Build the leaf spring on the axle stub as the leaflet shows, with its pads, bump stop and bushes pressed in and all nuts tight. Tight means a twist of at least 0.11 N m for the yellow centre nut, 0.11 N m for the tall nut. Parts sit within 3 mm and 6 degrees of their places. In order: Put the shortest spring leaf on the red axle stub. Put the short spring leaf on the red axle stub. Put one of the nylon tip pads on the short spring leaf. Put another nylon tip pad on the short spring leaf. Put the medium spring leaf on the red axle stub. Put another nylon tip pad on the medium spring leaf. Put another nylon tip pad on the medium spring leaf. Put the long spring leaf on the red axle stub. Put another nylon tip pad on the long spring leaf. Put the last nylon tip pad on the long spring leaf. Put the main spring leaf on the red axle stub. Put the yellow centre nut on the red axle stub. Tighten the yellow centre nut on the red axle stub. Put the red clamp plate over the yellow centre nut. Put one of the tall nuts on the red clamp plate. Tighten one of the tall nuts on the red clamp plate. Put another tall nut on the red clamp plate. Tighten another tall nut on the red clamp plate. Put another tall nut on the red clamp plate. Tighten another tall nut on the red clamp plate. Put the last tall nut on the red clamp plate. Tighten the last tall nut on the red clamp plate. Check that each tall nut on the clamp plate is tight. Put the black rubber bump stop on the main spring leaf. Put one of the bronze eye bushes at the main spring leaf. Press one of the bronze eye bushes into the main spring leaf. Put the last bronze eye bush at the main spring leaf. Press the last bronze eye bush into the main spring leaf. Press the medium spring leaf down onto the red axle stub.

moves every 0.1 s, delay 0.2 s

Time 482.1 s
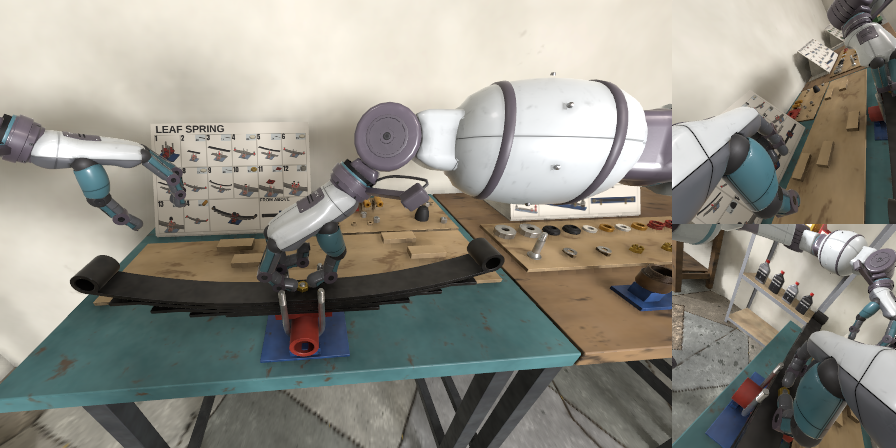C531 R482572325493600498402493482002t525540633i528573636m509554581e619518306 L412554356519596518431526432057t521481653i530403655m506404655e329522232 E496531

R501499499500519501500t501516492i503483490m500502499e508480488
R501499498500520501500t501518492i503482490
R501499498501520500500
R501499498501518500500
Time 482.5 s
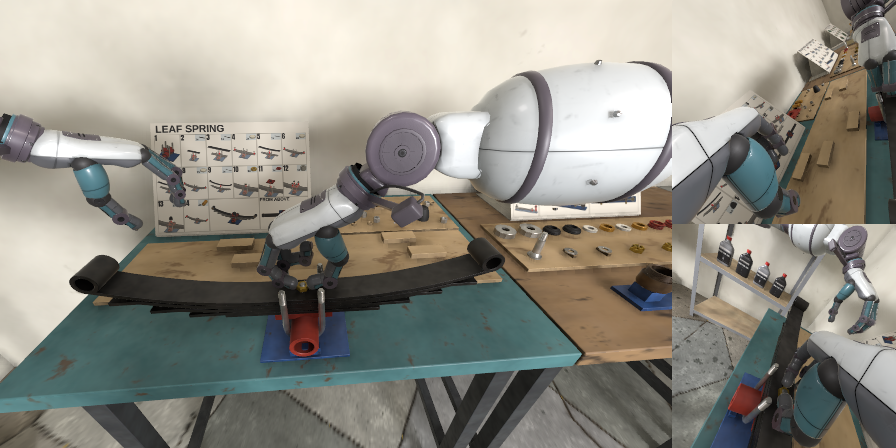C531 R482572325493600500401493510003t525541633i527573636m509556579e622511301 L412554356519596518431526432057t521481653i530403655m506404655e329522232 E496531

R500500498500511501500
R500500498
Rt501516492i504481488
hold
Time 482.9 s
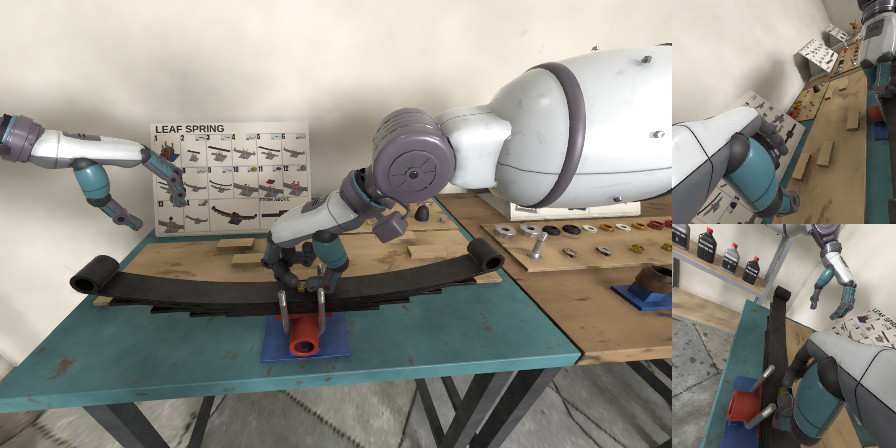C531 R483572325493600502405493530002t525542633i527574636m509556579e623504298 L412554356519596518431526432057t521481653i530403655m506404655e329522232 E496531

Rt501512494i503485491
Rt500504498i500495497
Rt500499500i499500500
Ri500501500
Ri500502500
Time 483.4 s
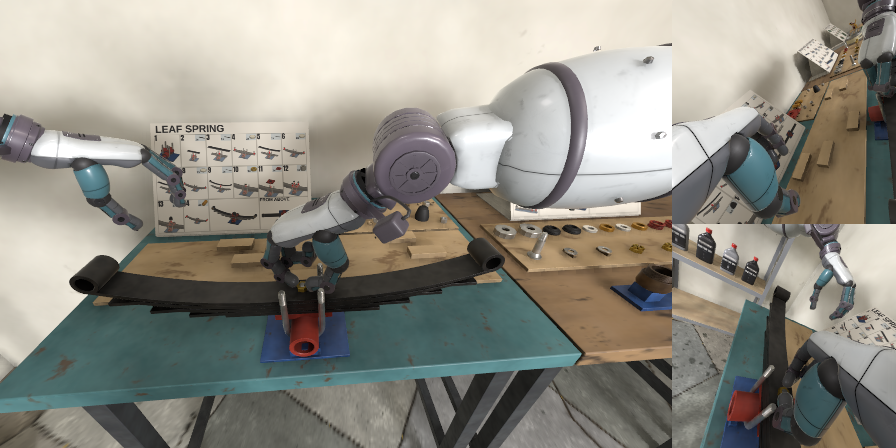C531 R483572325493600502405492530002t525542633i527574636m509556579e623504298 L412554356519597518431526432057t521481653i530403655m506404655e329522232 E496531

Rt500498500
Rt500497500i499503500
Ri499503500m500499502
Rt500499500i500502499m500499507
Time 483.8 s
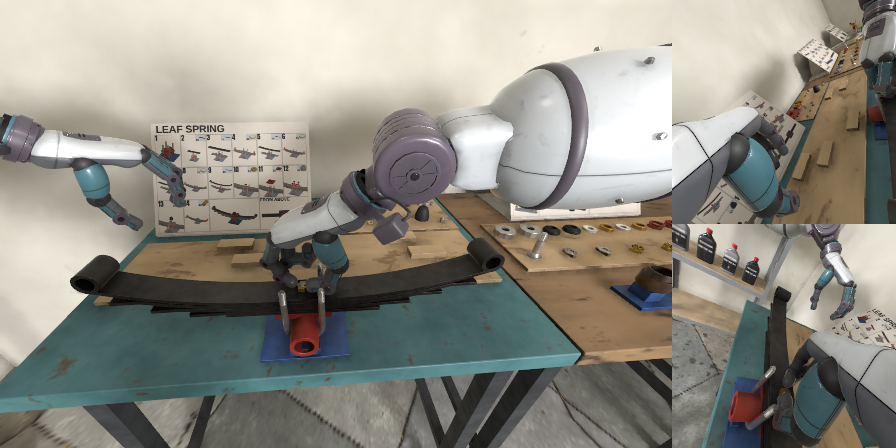C531 R483572324493600502405492530004t525541633i527575636m509556579e623504298 L412554356519596518431526432057t521481653i530403655m506404655e329522232 E496531

Ri500500499m500498509
R500500500500499499500m500499509
R500500500500493499500m500500507
R499500500500485500500e499509505
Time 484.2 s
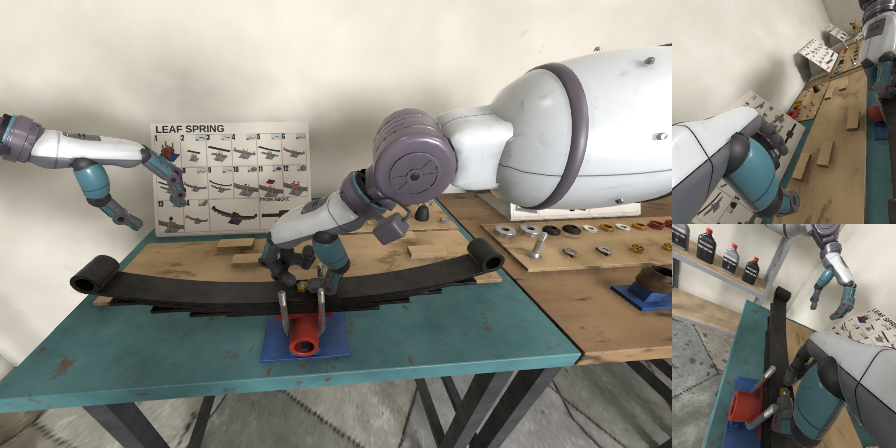C531 R483572324493600502405492530006t525539633i526578636m509555585e623504298 L412554356519597518431526432057t521481653i530403655m506404655e329522232 E496531

R499500501500481500500
R499501501500481500500
R499501500500481500500m499500501
R499500501499481500500
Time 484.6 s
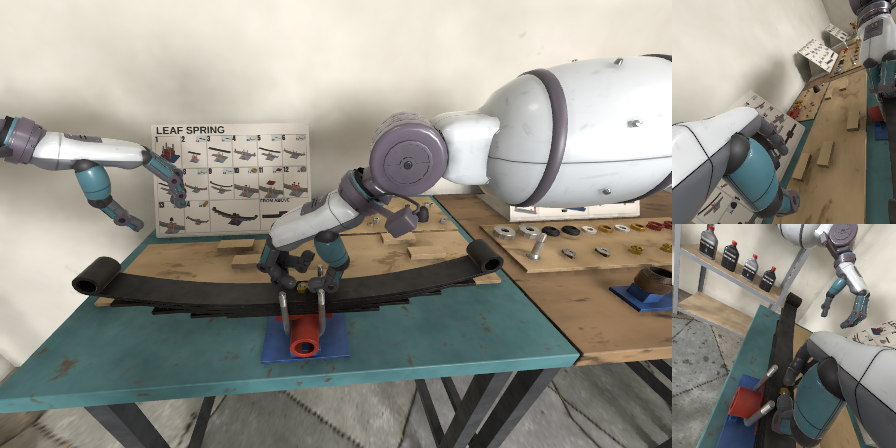C531 R482573325493600501401493513006t525539633i526577636m509554592e623508300 L412555356519596519431526432057t521481653i530403655m506404655e329522232 E496531

R499500501499481500500e491516511
R499501500499481500500
R499501500500481500500
R499499500500483500500
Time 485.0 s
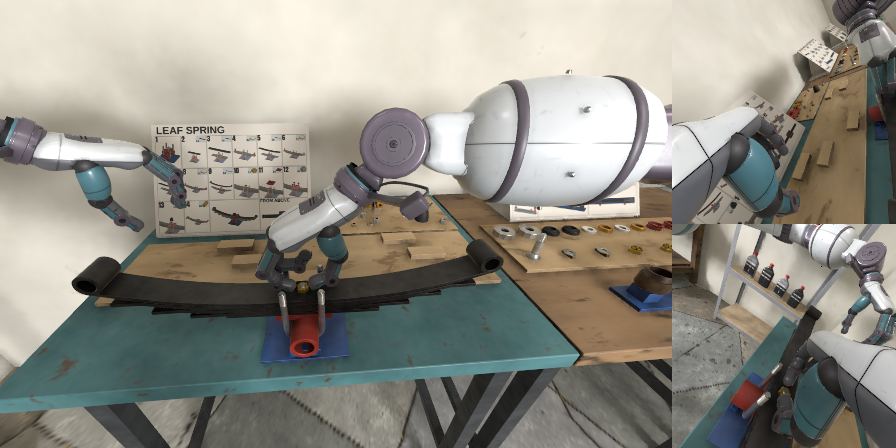C531 R482572325493600499401493485006t525539633i526577636m508554593e620516304 L412554356519597518431526432057t521481653i530403655m506404655e329522232 E496531

R499500500500489500500e491504507
hold
hold
hold
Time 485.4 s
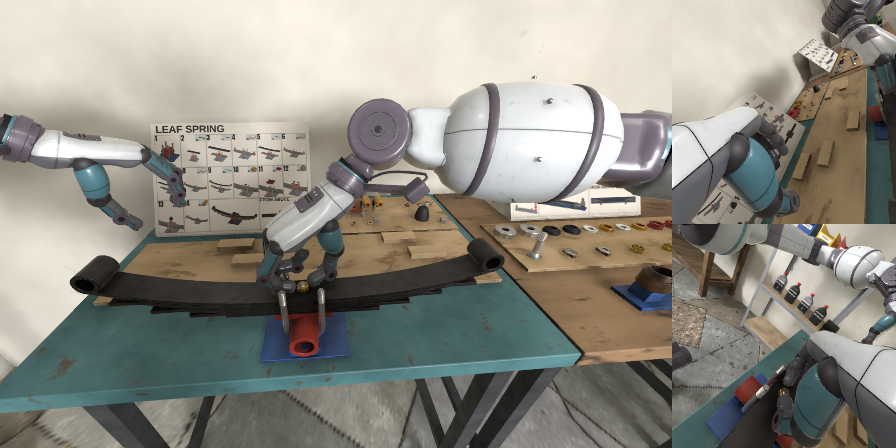C531 R482572324493600498408493463006t525539633i526577636m508554593e616521308 L412554356519597518431526432057t521481653i530403655m506404655e329522232 E496531

Ri500498500
Ri501495500
Ri501495500
Ri501495500
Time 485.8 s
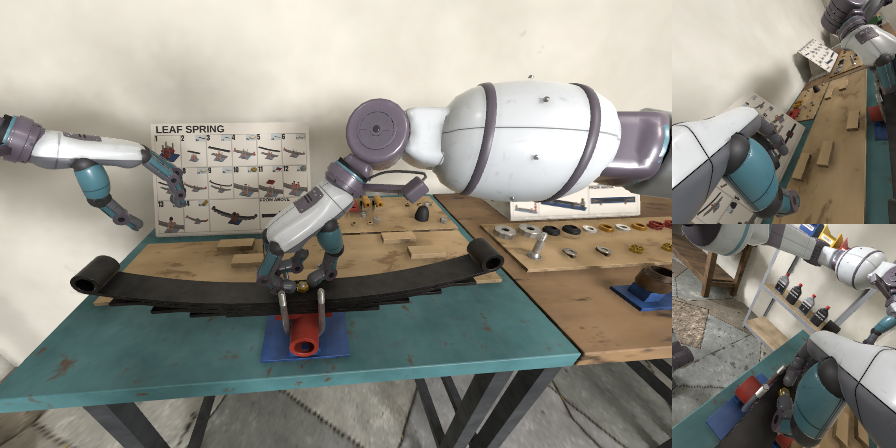C531 R482572324493600497408493462006t525539633i526577636m508554593e616520308 L412554356519597518431526432057t521481653i530403655m506404655e329522232 E496531

Ri500499499
Rt500504499i500497498m500500499
Rm500500497
Ri500496499
R500500500500501500500t500505498i501495498m501500496
R500501501500508500500m501500496
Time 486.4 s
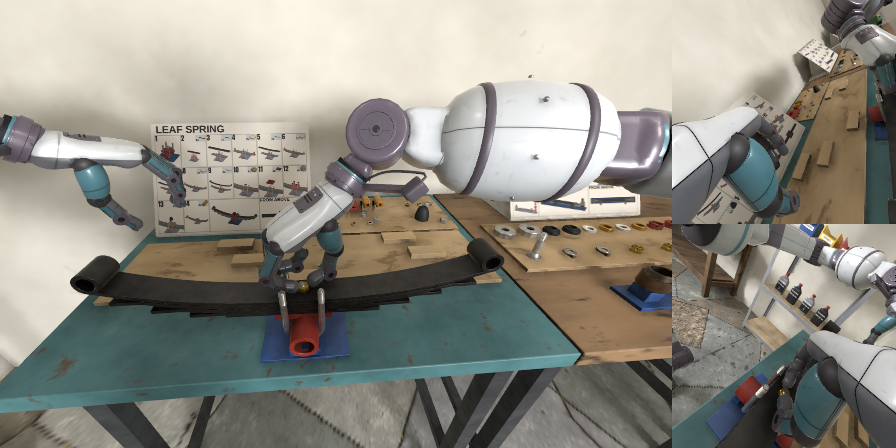C531 R482572324493600497408493462004t524539633i527573635m508554591e616520308 L412554356519597518431526432057t521481653i530403655m506404655e329522232 E496531

R501502501500515500500t500506498i501494497m500500496
R502501500500518500500t501507498m500500496
R502501500500519500500i501493497m500500497e510483488
R501501500500519500500t502507497i502492496
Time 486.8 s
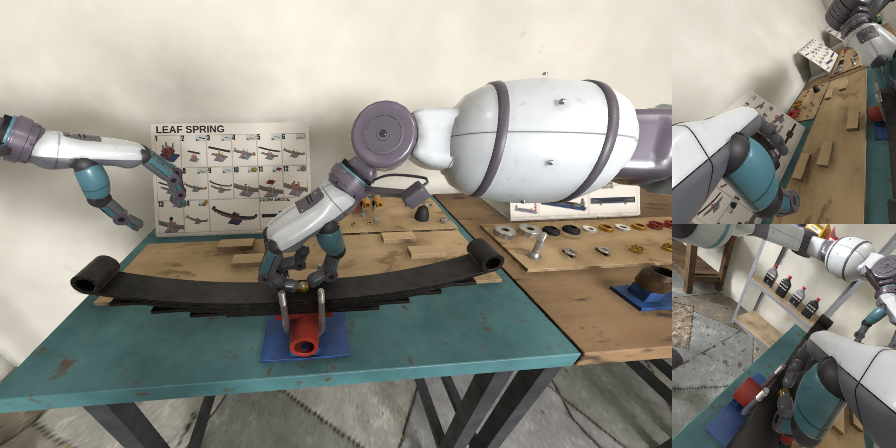C531 R482572325493600498403493476003t524540633i527573636m509555586e618519307 L412554356519596518431526432057t521481653i530403655m506404655e329522232 E496531

R501501500500519500500t502508497i502491496
R501501500500520500500
R501501500500520500500t501509496i501490495e504477489
R501501499500519501500
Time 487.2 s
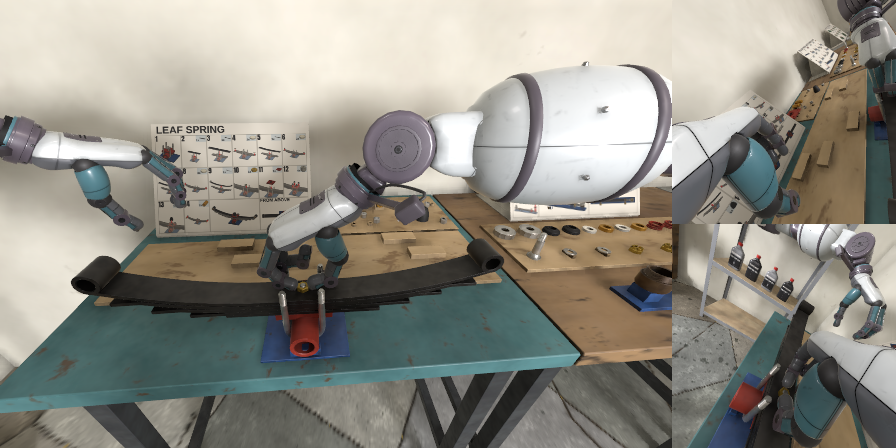C531 R482572325493600500400493503003t524540633i527573636m509555584e622512302 L412554356519596518431526432057t521481653i530403655m506404655e329522232 E496531

R501502499500518500500t502510496i502489495e502487494
R501502499501511500500t502511496
R500502499501504500500
R500502499500501500500t502512495i502488494m500500499
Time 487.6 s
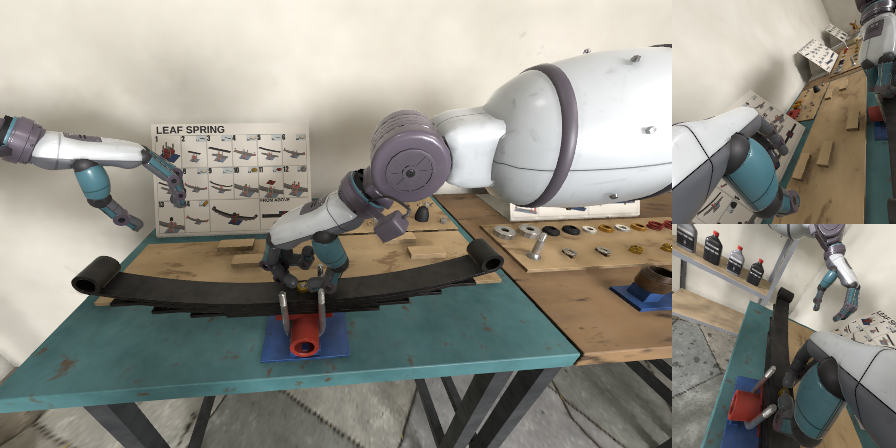C531 R482573325494600501405493529003t524540633i527573636m509555584e623504299 L412554356519596518431526432057t521481653i530403655m506404655e329522232 E496531

hold
Rt502509496i501490495
Rt500503499i500497499
Rt500499500i500501500m500500501
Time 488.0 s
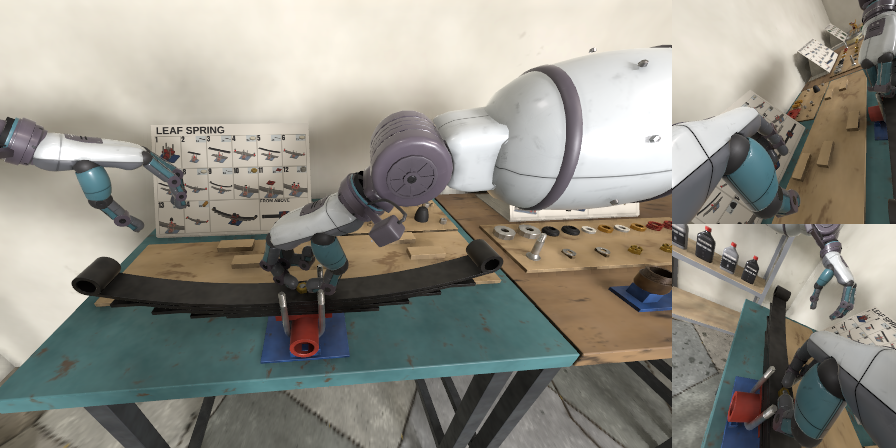C531 R482573325493600502405493531003t524540633i527573636m509555583e623504298 L412555356519597518431526432057t521481653i530403655m506404655e329522232 E496531

hold
Rt500498500i500501500
Ri500502500
Rt500498500i500502500
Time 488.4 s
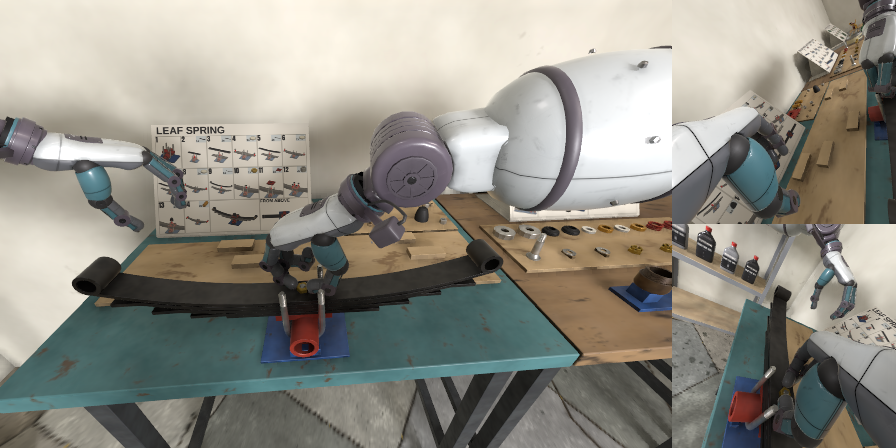C531 R482573325493600502405493530004t523539633i527574636m509555584e623504299 L412555356519597518431526432057t521481653i530403655m506404655e329522232 E496531

Ri500502500
R500500500500499500500i500502500m500500503
R500500500500492500500t501501500m500500506
R499499500500485500500t501502500m500500507
R499499501500482500500i499500499
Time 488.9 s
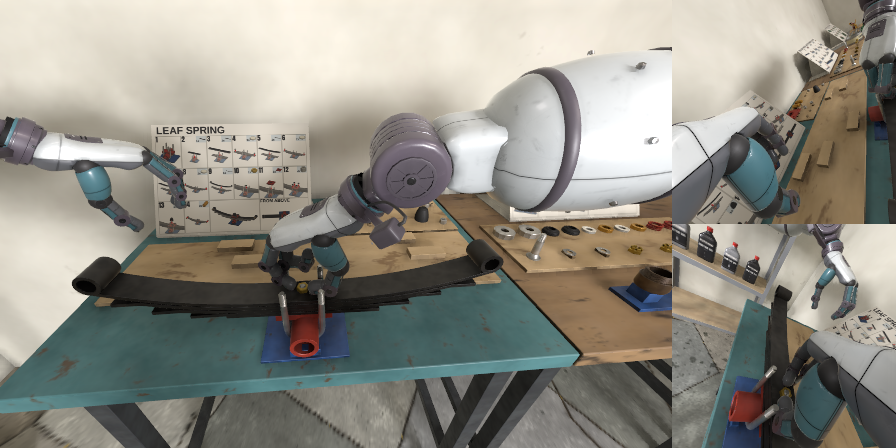C531 R482573325493600502404493529008t523537633i527577636m509554586e623504299 L412555356519596518431526432057t521481653i530403655m506404655e329522232 E496531

R499500501500481500500m500500503
R500500501499481500500e496518509
R500500501499481500500
R499500501500481500500
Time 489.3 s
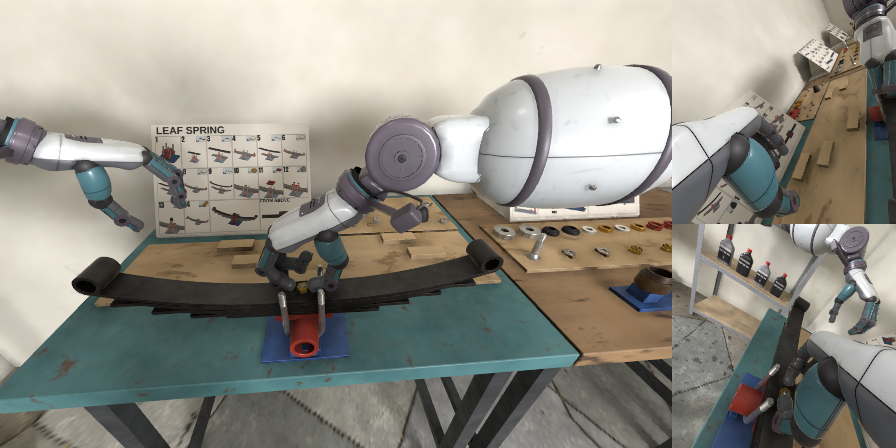C531 R482573324493600501400493503006t524539633i526577635m509554592e622511301 L412555356519597518431526432057t521481653i530403655m506404655e329522232 E496531

R499500500500481500500e490515511
R499500500499481500500
R499500500499482500500
R499501500500489500500
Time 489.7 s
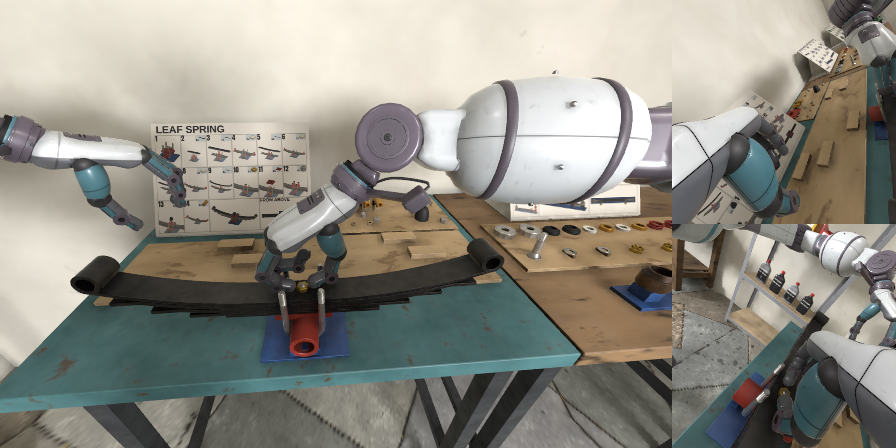C531 R482572324493600499403493475006t524539633i526577635m509554592e619517305 L412554356519597518431526432057t521481653i530403655m506404655e329521232 E496531

R500501500500496499500m500500501
hold
hold
Rt500501500i500499500
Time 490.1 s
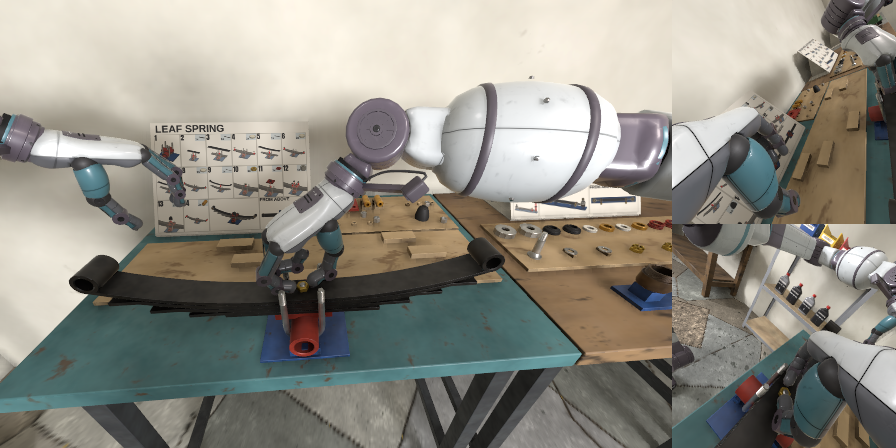C531 R482572324494600497408493462006t524539633i526577635m509554593e616521308 L412554356519597518431526432057t521481653i530403655m506404655e329522232 E496531

Rt500504500i501495500
hold
Rt500499500i501495500
Rt500500499i500499500
Rt501506497i501495497m500500498
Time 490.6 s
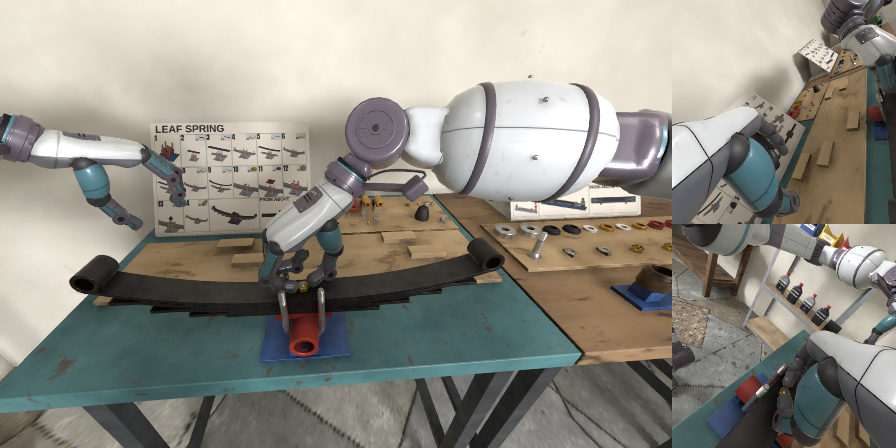C531 R482572324494600497408493462003t524541634i527574635m509554593e616521309 L412554356519597518431526432057t521481653i530403655m506404655e329522232 E496531

Rt500504498i500498498m500500497
Rt500506498i500497499m500500496
R500500500500501500500m500500497
R500500500500508500500i501496499m500500497e506492495
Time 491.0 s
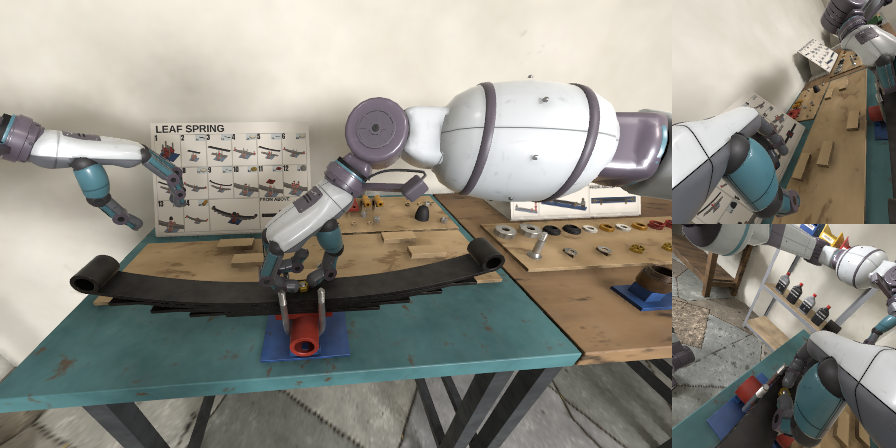C531 R482572324494600497408493462003t524540633i527572635m509554591e616521309 L412554356519597518431526432057t521481653i530403655m506404655e329522232 E496531

R500500500500515500500t501507497i501495498
R501500500500518500500
R501500500500519501500t502508497i501494498m500500499e511484488
R501500500500519501500 Le500500500
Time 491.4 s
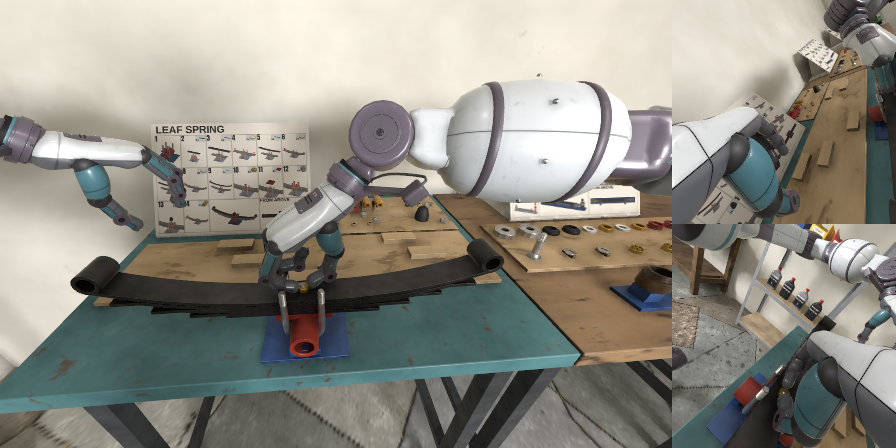C531 R482573324494600498404493472002t524540633i527572635m509554588e618519307 L412554356519596518431526432057t521481653i530403655m506404655e329522232 E496531

R501500500501519500500t502509497i501493497m500500498
R501501500500519500500t501510496i501492496e506479489
R501500500500519500500t502510496i502490495m500500498
R501501500501519500500
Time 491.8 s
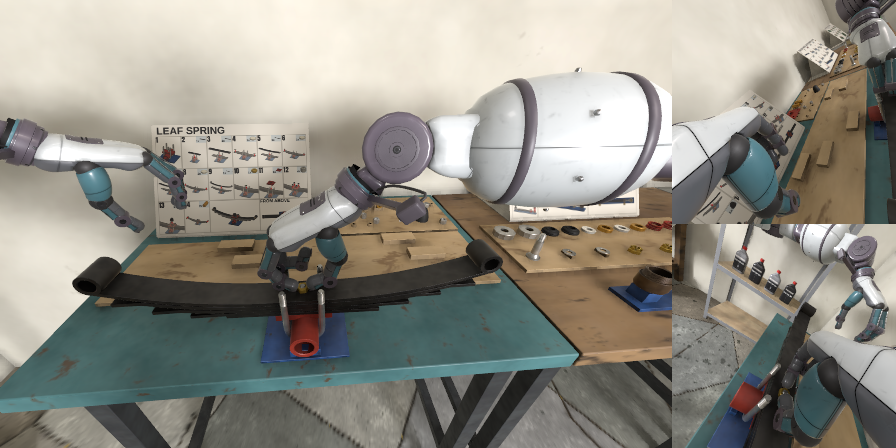C531 R482573325493600499400493500002t524541633i527573636m509554586e622513302 L412555356519597518431526432057t521481653i530403655m506404655e328522232 E496531

R501501500501518500500e502489494
R500501500500511500500t502511495i501489494m500500499
R500501500500504500500
Rt502513494i501488493m500500499
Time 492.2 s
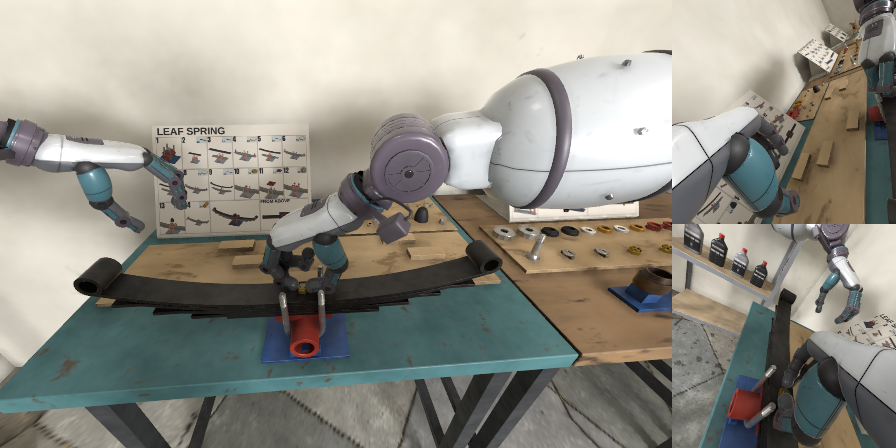C531 R482573325493600502404493527001t524542633i528573636m509554585e623505299 L412555357519596518431526432057t521481653i530403655m506404655e329522232 E496531

hold
Rt502510496i502490495m500500499
Rt501503499i501496499
Rt500499500i500501500m500500501
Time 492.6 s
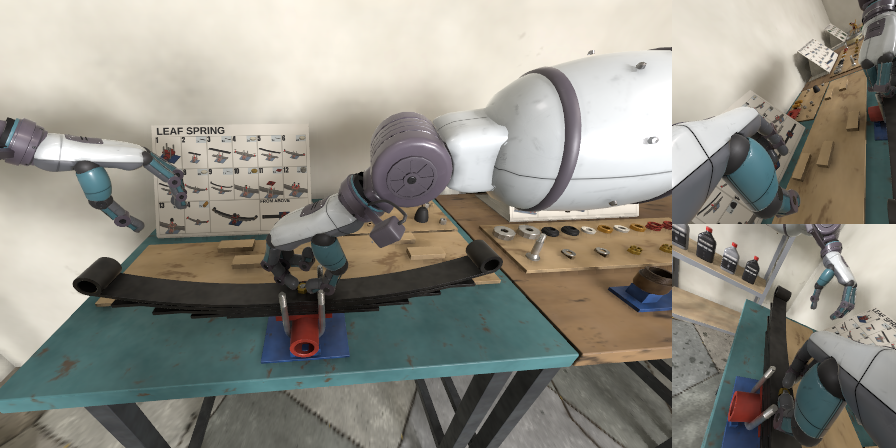C531 R482573325493600502405493530001t524541633i527573636m509554583e623504299 L412555356519596518431526432057t521481653i530403655m506404655e329522232 E496531

Rm500500501
Rt500499500i500502500
Rt500498500i500502500
Rt500497500i500503500
Rt500497500
Rt500499500i499502500m500500504
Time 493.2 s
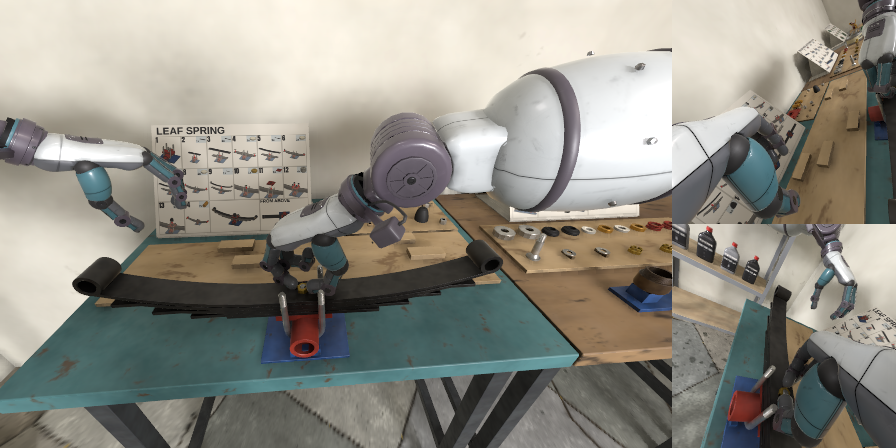C531 R482573325493600502405493530004t524540633i527575636m509554584e623505299 L412555356519597518431526432057t521481653i530403655m506404655e329522232 E496531

Rt500501500m500500506
R500500500500499500500i500500499m500500507
R500500500500493500500
R500500500500485500500m499500503
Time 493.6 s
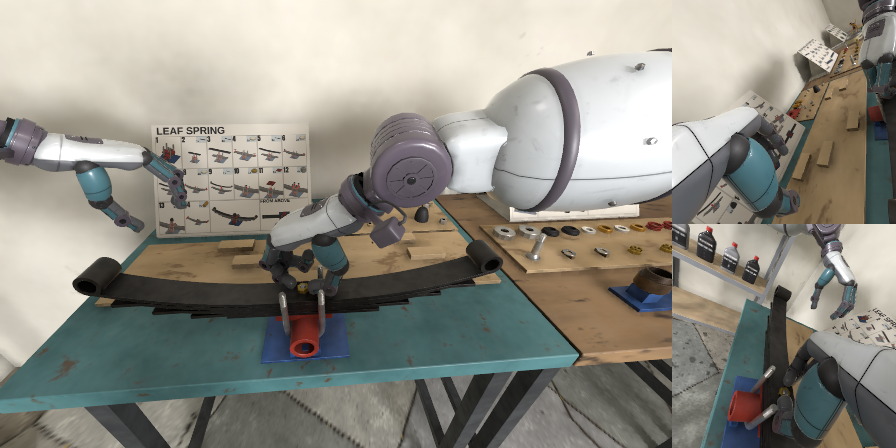C531 R482573325493600502405493530006t524539633i526577636m509554589e623505299 L412555356519597518431526432057t521481653i530403655m506404655e329522232 E496531

R500501501500481500500
R500501501500481500500m500500501
R499500500499481500500e496517509
R499500500499481500500
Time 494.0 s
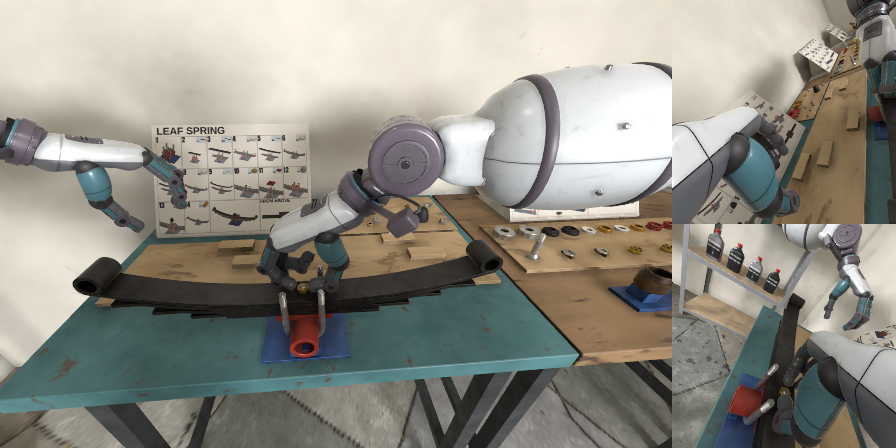C531 R482573325493600501401493509006t524539633i527577635m508554592e623510301 L412555356519597518431526432057t521481653i530403655m506404655e329522232 E496531

R499500500499481500500
R499500500500481500500
R499500501500481500500e488512512
R499501501499483500500
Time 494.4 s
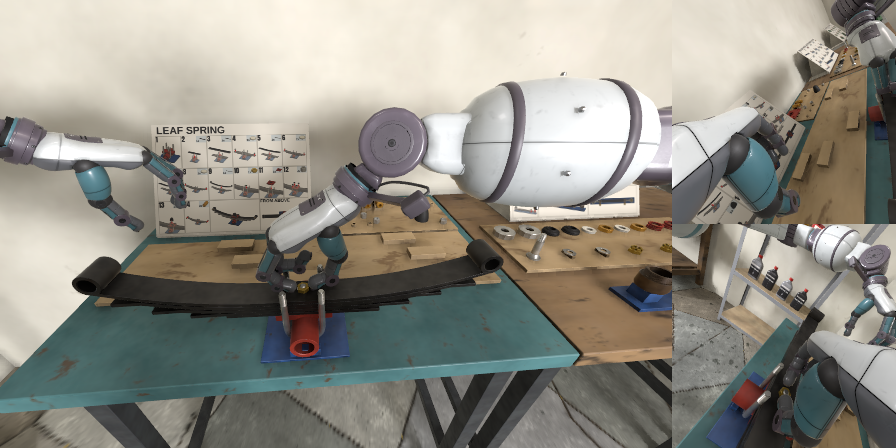C531 R482573325493600499402493481006t524539633i527577635m509554593e620517305 L412555356519597518431526432057t521481653i530403655m506404655e329522232 E496531

R499500500499489499500
hold
hold
R500500500
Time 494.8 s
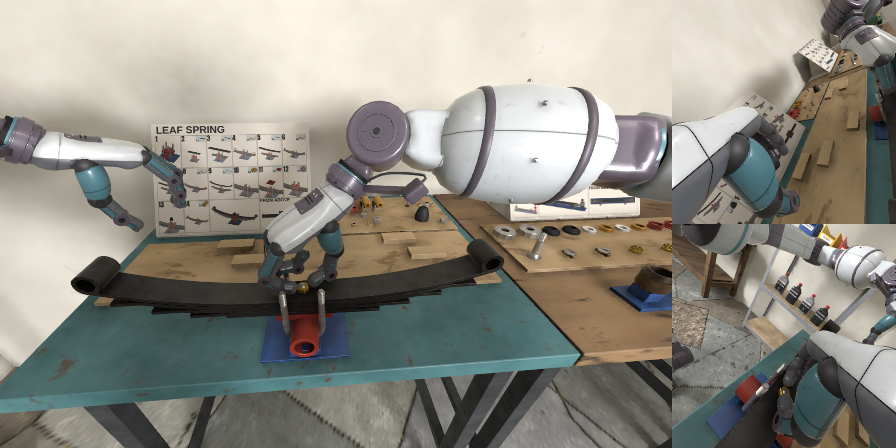C531 R482573324494600497408493462006t524539633i527577635m509554593e616521308 L412554356519597518431526432057t521481653i530403655m506404655e329522232 E496531

Ri500498500
Ri500495500
hold
Ri500495500
Rt501504498i501497498
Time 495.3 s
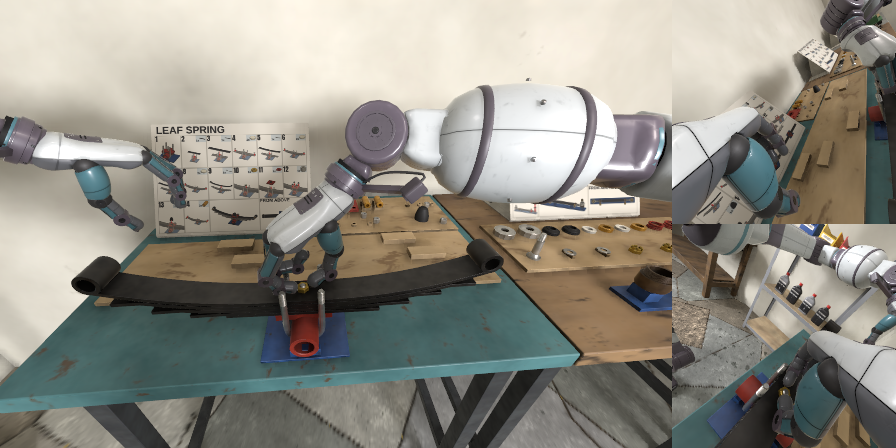C531 R482573325494600497408493462004t524539633i527574635m509554593e616521309 L412554356519597518431526432057t521481653i530403655m506404655e329522232 E496531

Rt502511496i502491495m500500497
Rt502517492i503486491m500499496
Rt501513495i502488493
Rt501511496i502489494m500500496
Rt500507497i501492496m500500496
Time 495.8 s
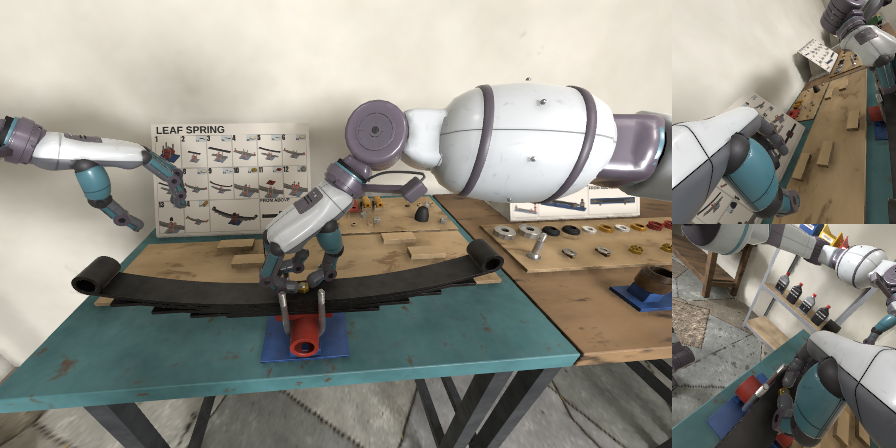C531 R482573325494600497408493462003t525541633i527574636m509554590e616521309 L412554356519597518431526432057t521481653i530403655m506404655e329522232 E496531

R500500500500501501500m500500496
R501500500500508500500m500500496
R501500499500515500500m500500496e511488490
R501500499500518500500
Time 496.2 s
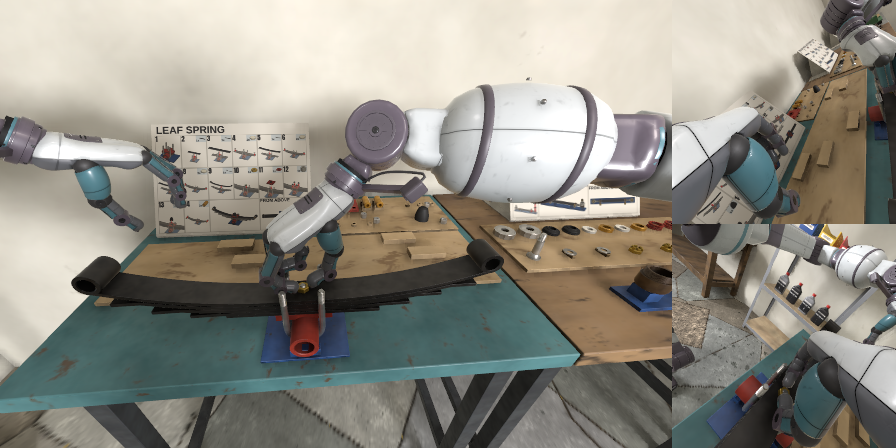C531 R482573325494600497407493463002t525541633i527574636m509554585e616521309 L412554356519596518431526432057t521481653i530403655m506404655e329522232 E496531

R501500500500519500500t501509496i502490494m500501497
R501501500500519500500t501511495i502489493
R501501500501519501500t502512495i503487493m500501498e507480488
R501501499501519500500t502514494i503486492m500501498
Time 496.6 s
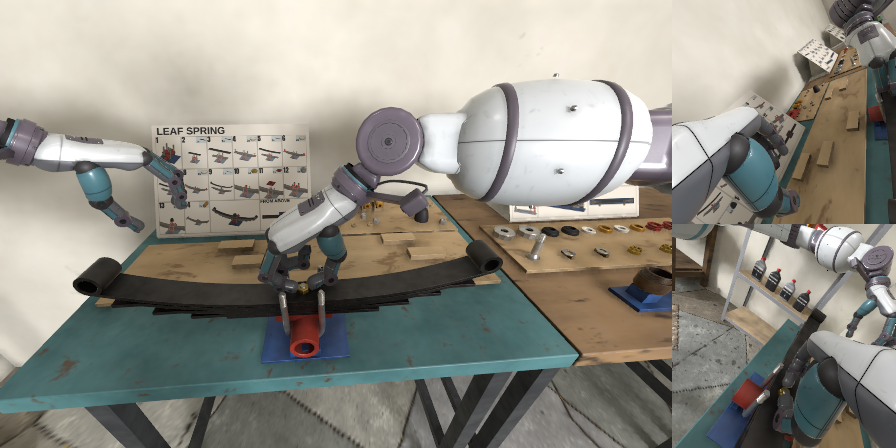C531 R482573325494600498401493486002t524541633i527574636m509554581e620517305 L412555356519596518431526432057t521481653i530403655m506404655e329522232 E496531

R500501499500519500500t502516493i503484490
R500501499500519500500i503483489
R500501498500518501500i504483490
R500500498501512501500e502494496
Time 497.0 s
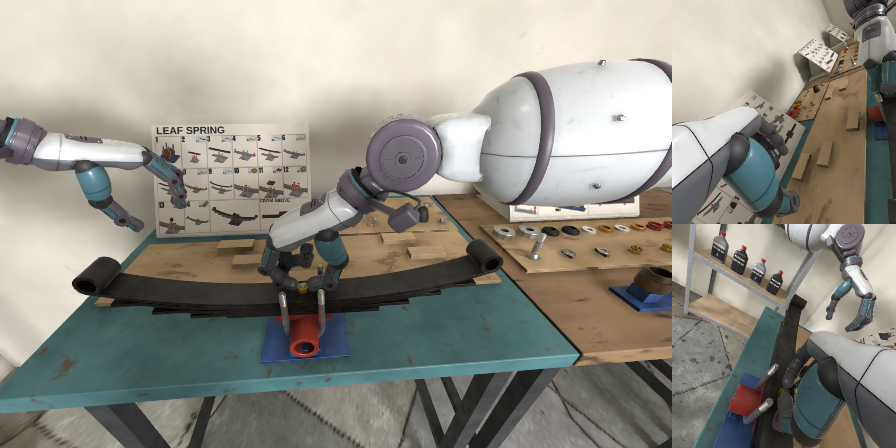C531 R482573325494600500401494514003t524541633i527574636m509555579e622508300 L412555356519596518431526432057t521481653i530403655m506404655e329522232 E496531

hold
hold
R499501498
Rt505512495i496486491
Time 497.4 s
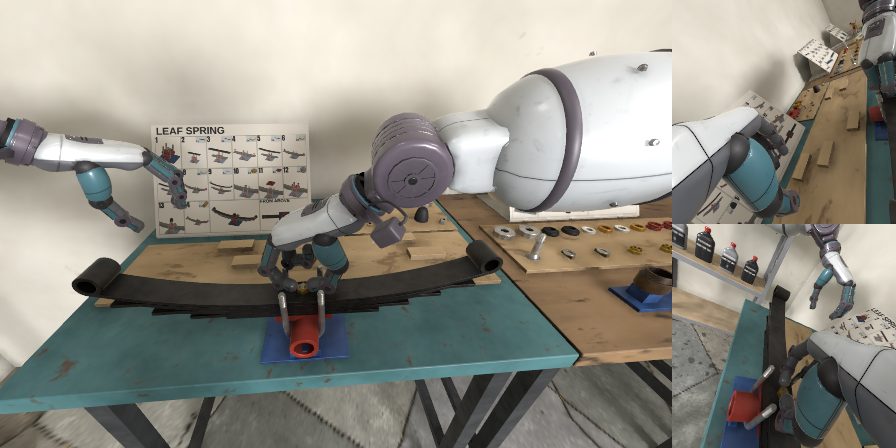C531 R482573325493600502405492531002t521541633i533572636m509556578e623505298 L412555356519597518431526432057t521481653i530403655m506404655e329522232 E496531

Rt502504499i498496498
Rt501500500i501500500
Rt501500500i504501500
Rt501499500
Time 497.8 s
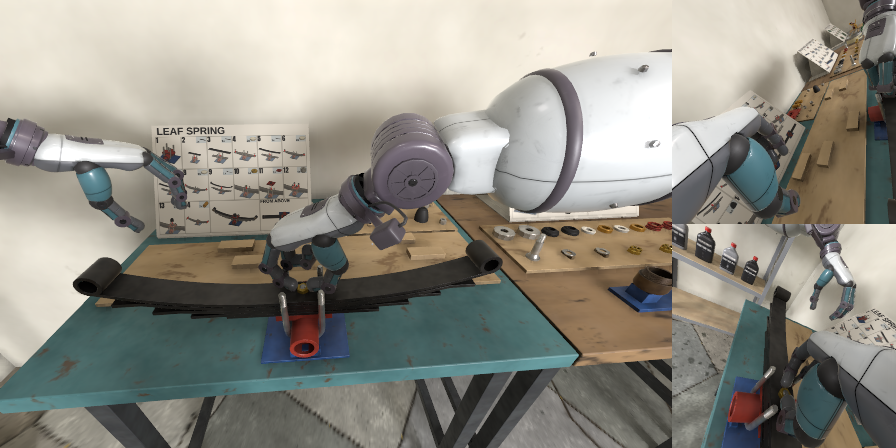C531 R482573325493600502405492531002t520541633i529573636m509556578e623505299 L412555356519597518431526432057t521481653i530403655m506404655e329522232 E496531

Rt500498500i501502500
Rt501497500i499504500m500499504
Rm500499505
Rt503500500i497503500m500500507
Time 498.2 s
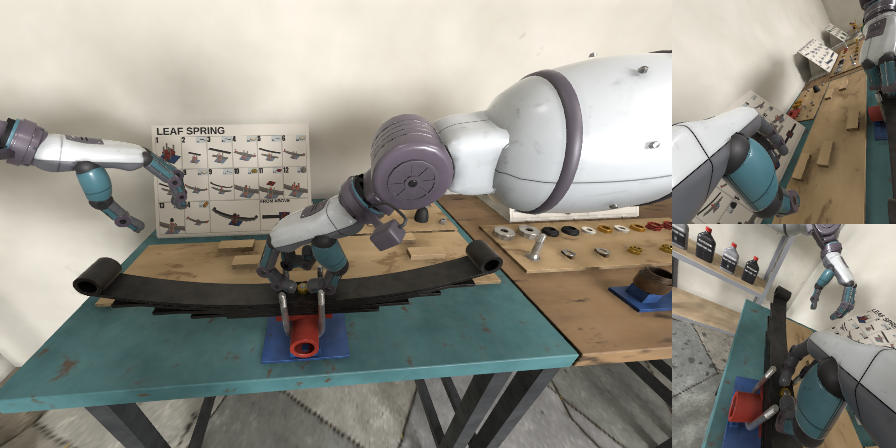C531 R482573325493600502405492530004t521540633i533574636m509556578e623505299 L412555356519597518431526432057t521481653i530403655m506404655e329522232 E496531

Ri496501500m500500508
R500500500500499500500m500500507
R500500500500492500500i497500499m500500506
R500500500500485500500t501500500
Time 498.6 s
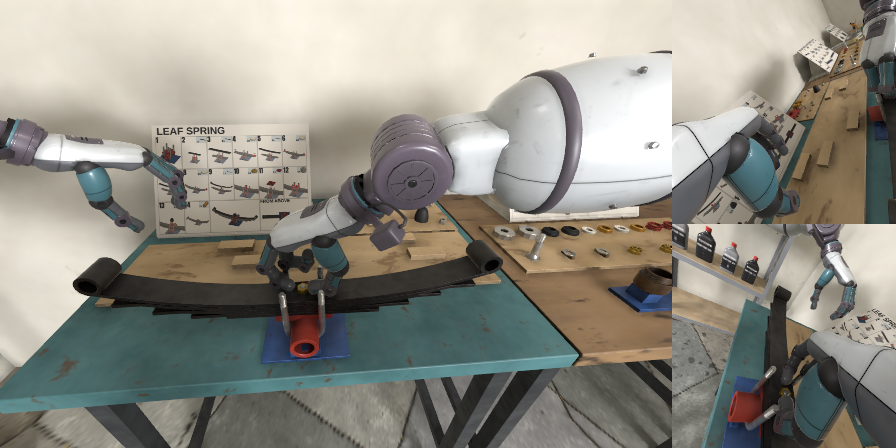C531 R482574325493600502405492530006t523539633i529577636m509555588e623505299 L412555356519597518431526432057t521481653i530403655m506404655e329522232 E496531

R500501501499482499500m500500502
R500500502499481499500i499500500
R499500501500481500500m500500501e495517509
R499500500500481501500
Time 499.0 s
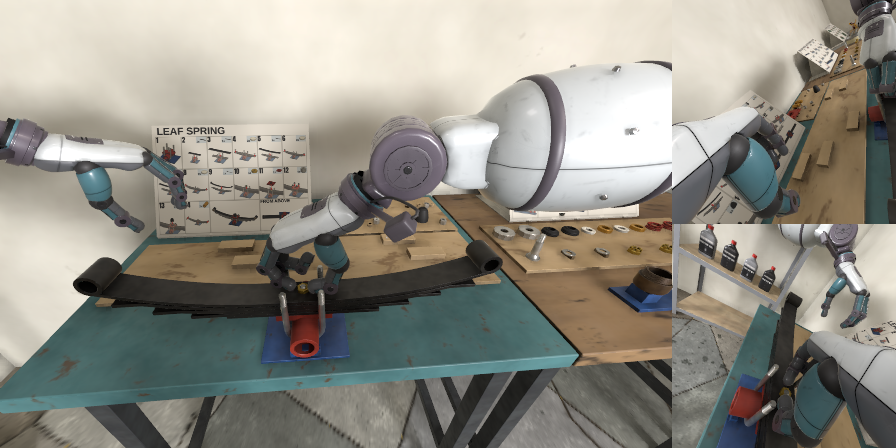C531 R482574325493600501401493513006t524539633i527577635m509555592e623510301 L412555356519597518431526432057t521481653i530403655m506404655e329522232 E496531

R499500500499481500500
R499500501499481500500e488514512
R499501501499481500500
R499500500500482500500
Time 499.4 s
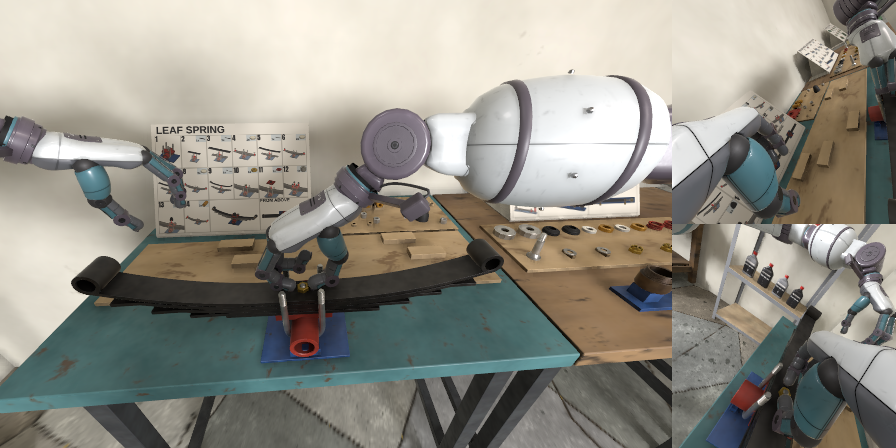C531 R482573325493600499401493485006t524539633i526577635m509555593e620517304 L412554356519596519431526432057t521481653i530403655m506404655e329522232 E496531

R500501500500489499500
R500500500500496499500
hold
hold
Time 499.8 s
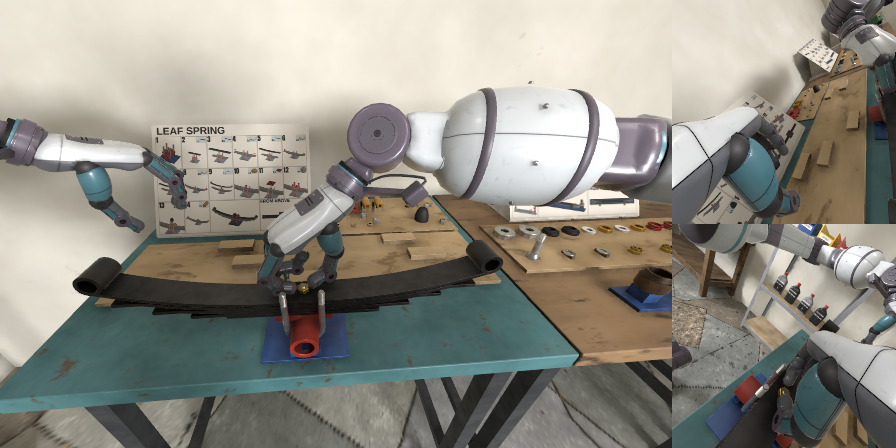C531 R482573325493600498408493463006t524539633i526577635m509555593e616522309 L412555356519597518431526432057t521481653i530403655m506404655e329522232 E496531

Rt500502500i500499500
Rt500505500i501496500
hold
Rt500499500i501496500
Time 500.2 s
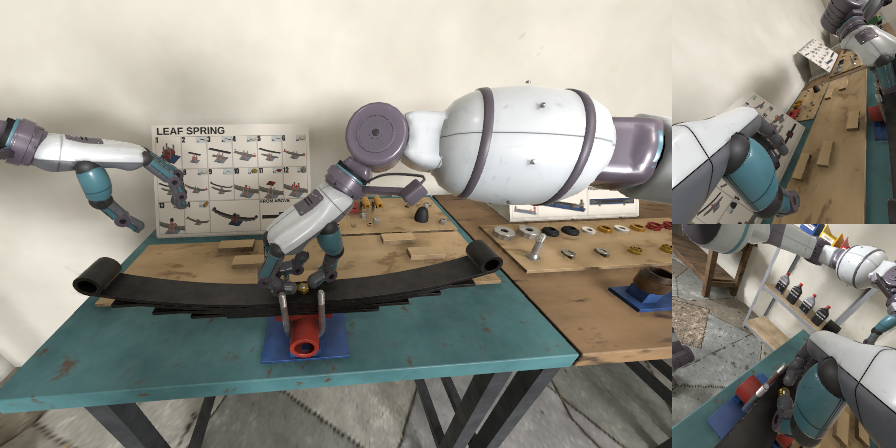C531 R482573325494600497408493462005t524540633i526577635m509555593e616522309 L412555356519597518431526432057t521481653i530403655m506404655e329522232 E496531

Rt500499500i499500500
Rt501506497i501494497m500500498
Rt501513494i502488494m500499496
Rt501512495i502490495
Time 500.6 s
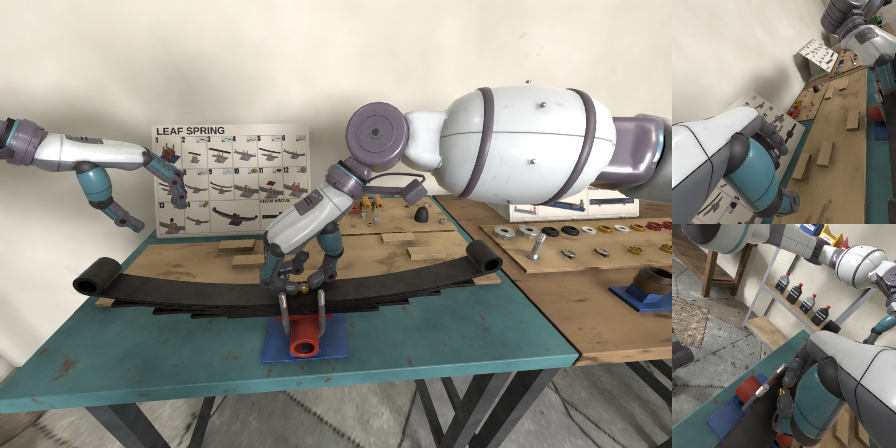C531 R482573325494600497408493462004t525540633i527574635m509555593e616522309 L412555356519597518431526432057t521481653i530403655m506404655e329522232 E496531

Rt501512495i502489494m500500496
Rt501513495i502488494m500500496
R500501500500501500500t501513494m500500496
R500501500500508500500t501514494i503487493m500500496
